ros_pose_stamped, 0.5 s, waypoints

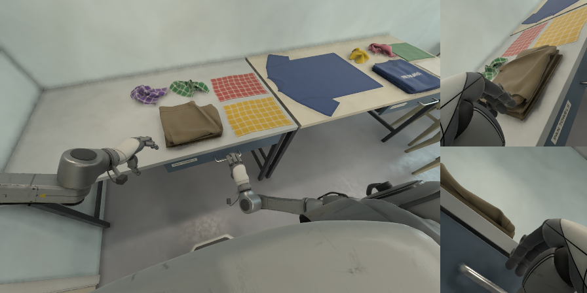R 519 -197 732, 88 -1 -47, 47 -1 88, 34, tips 15 26 134, 25 76 135, 6 76 135, -11 76 131. L 512 149 932, 14 -10 -98, -80 58 -17, 97, tips 9 5 133, 25 -107 135, 6 -107 135, -12 -108 131. Base. Head -17 54. Camera 124 -21 1469, 55 -17 -82, -30 -96 0
right_pose: {position: {x: 0.5192, y: -0.1967, z: 0.7323}, orientation: {x: 0.609, y: 0.603, z: 0.363, w: 0.366}}
right_gripper: {position: 0.0338}
right_thumb: {thumb_x: 0.0145, thumb_y: 0.0258, thumb_z: 0.1338}
right_index: {index_x: 0.0246, index_y: 0.0757, index_z: 0.1352}
right_middle: {middle_x: 0.0062, middle_y: 0.0758, middle_z: 0.1349}
right_ring: {ring_x: -0.0112, ring_y: 0.0764, ring_z: 0.1312}
left_pose: {position: {x: 0.5116, y: 0.1487, z: 0.9322}, orientation: {x: -0.453, y: 0.887, z: -0.078, w: 0.039}}
left_gripper: {position: 0.0965}
left_thumb: {thumb_x: 0.0095, thumb_y: 0.0055, thumb_z: 0.1333}
left_index: {index_x: 0.0252, index_y: -0.1075, index_z: 0.1353}
left_middle: {middle_x: 0.0060, middle_y: -0.1070, middle_z: 0.1354}
left_ring: {ring_x: -0.0116, ring_y: -0.1081, ring_z: 0.1314}
base: {forward: 0.0000, left: 0.0000, turn_left: 0.000}
head: {pan: -0.300, tilt: 0.951}

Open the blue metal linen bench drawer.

right_pose: {position: {x: 0.5540, y: -0.1915, z: 0.7157}, orientation: {x: 0.609, y: 0.603, z: 0.363, w: 0.366}}
right_thumb: {thumb_x: 0.0146, thumb_y: 0.0258, thumb_z: 0.1341}
right_index: {index_x: 0.0247, index_y: 0.0762, index_z: 0.1353}
right_middle: {middle_x: 0.0062, middle_y: 0.0750, middle_z: 0.1354}
right_ring: {ring_x: -0.0112, ring_y: 0.0770, ring_z: 0.1313}
left_gripper: {position: 0.0964}
left_index: {index_x: 0.0250, index_y: -0.1072, index_z: 0.1354}
left_ring: {ring_x: -0.0115, ring_y: -0.1082, ring_z: 0.1314}
base: {forward: -0.0002, left: -0.0002, turn_left: 0.000}
